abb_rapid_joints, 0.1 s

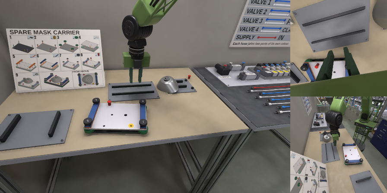R joints -3 43 96 0 40 37, 907 47 90, 2 0 -100, -56 -83 -1, 29. Torso joints 641. Base. Camera 468 469 446, 54 -61 -58, -72 -69 6
MoveAbsJ [-3.2,42.9,95.6,0.1,40.3,36.8], vmax, fine, tool0;
g_MoveTo 29.4;
Set_torso [641.0];
Set_base [0.0,0.0,0.0];

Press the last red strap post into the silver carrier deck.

MoveAbsJ [-2.0,42.6,95.7,-0.1,40.6,35.9], vmax, fine, tool0;
Set_base [0.0,-0.1,0.0];
